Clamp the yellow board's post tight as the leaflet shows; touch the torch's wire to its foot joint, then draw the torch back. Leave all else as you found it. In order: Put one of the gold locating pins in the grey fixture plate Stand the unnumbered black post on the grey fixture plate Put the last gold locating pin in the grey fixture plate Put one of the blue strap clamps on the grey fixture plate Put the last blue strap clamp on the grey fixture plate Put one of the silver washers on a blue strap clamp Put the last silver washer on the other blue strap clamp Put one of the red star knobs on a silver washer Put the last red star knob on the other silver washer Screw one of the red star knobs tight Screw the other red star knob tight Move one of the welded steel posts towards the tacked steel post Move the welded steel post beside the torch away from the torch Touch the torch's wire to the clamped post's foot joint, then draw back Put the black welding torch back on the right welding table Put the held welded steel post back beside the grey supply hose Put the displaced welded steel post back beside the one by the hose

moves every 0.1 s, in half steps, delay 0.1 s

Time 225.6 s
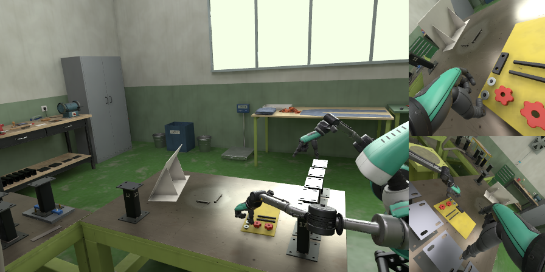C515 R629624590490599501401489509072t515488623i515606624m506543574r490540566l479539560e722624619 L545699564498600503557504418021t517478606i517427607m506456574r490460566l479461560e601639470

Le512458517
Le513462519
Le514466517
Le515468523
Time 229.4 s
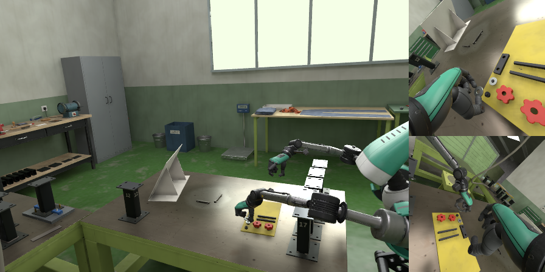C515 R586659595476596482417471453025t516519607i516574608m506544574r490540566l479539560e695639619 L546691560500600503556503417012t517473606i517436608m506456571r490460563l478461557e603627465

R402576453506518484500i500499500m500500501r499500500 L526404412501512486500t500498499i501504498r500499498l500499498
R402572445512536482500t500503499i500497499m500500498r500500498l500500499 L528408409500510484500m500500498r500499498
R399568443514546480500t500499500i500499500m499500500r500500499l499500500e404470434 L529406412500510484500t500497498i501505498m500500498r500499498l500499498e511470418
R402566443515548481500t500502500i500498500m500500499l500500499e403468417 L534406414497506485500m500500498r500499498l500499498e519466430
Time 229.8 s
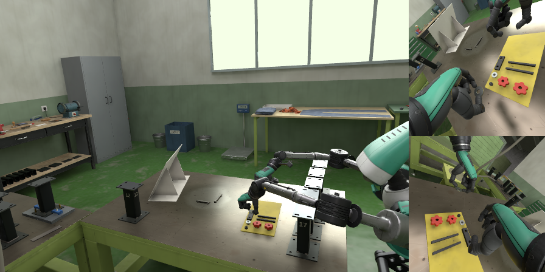C515 R569673587485598486410481460022t516520606i517572607m506544574r490540566l479539559e680639612 L550675545507600504551500414011t517472607i518436608m506456568r490459561l478460555e603621451

R411570447515546481500t501500501i500502501m500500501r500500501l500500501e403482404 L542404418496504486500m500500498r500499498e524466434
R432572457513536487500t501501500r500500501e424504416 L550404424494502485500r500499498l500500498e524474439
R455574470508524494500m500500501e447522438 L553406427493500486500m500499498e523484444
R476568488e473526470 L555410427495494493500e522496433
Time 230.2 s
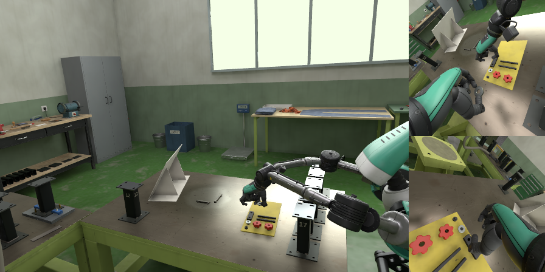C515 R552687577496600498401496487021t517521607i517572608m506543574r490540565l478539559e662636595 L558656529516599502548494413011t518472607i518435608m506456566r490458558l478459553e607615436

R491554495l501500500 L559412422499486504500e523510418
R498528499 L567416415503480515500e525530407
R501508498 L571420411504476524500e528540406
L568430414505474525500e525544422
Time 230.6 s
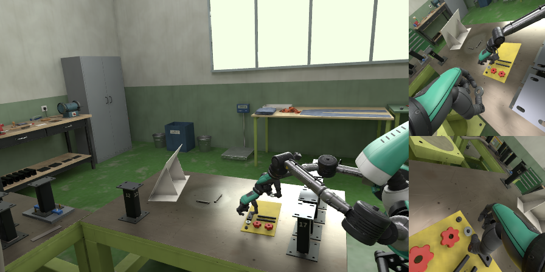C515 R549699575497600499400497491021t517522606i517572608m506543574r490540566l479539560e658641591 L570639513513599503556495417012t518472607i518435608m506455564r490458558l478459552e612617420

L561442423504476524500e524538439
L547458440502482517500e519528458
L533470457501488511500e514516473
R500498500 L519482477501494506500
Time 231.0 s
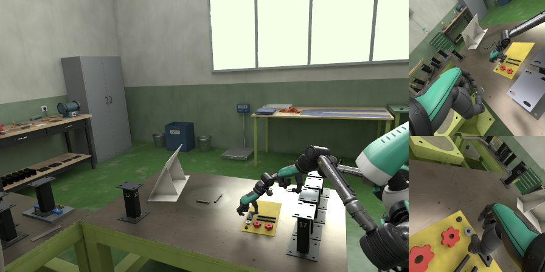C515 R550699575496600500400496491021t517522606i517572608m506543574r490540566l479539560e658641591 L581627498495600507568509427012t518472607i518435608m506455564r490458558l478459552e617625407

hold
hold
L500500500498500499500
L500500500
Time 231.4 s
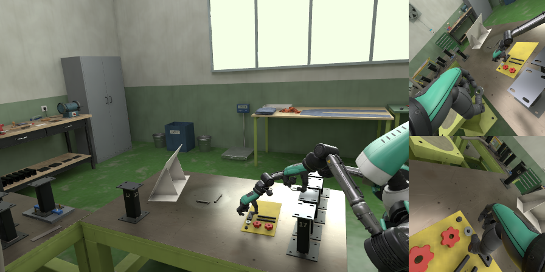C515 R549699575496600500400496491021t517522606i517572608m506543574r490540566l479539560e658641591 L583624495492599508570511429012t518472607i518435608m506455564r490458558l478459552e619626405

hold
Re495478491
Re493464484
Re492462481
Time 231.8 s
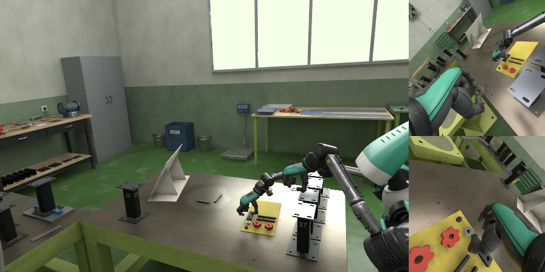C515 R549699575497600500400496491021t517522606i517572608m506543574r490540566l479539560e658637590 L583625495493599507570510429012t518472607i518435608m506455564r490458558l478459552e618625405

Re492468481
Re495470481
Re492472478
Re494476479
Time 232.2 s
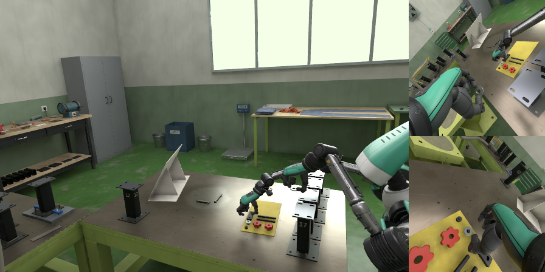C515 R549699575496600500400496491021t517522606i517572608m506543574r490540566l479539560e657632587 L583625495493599507570510429012t518472607i518435608m506455564r490458558l478459552e618625405

hold
hold
hold
R500520497
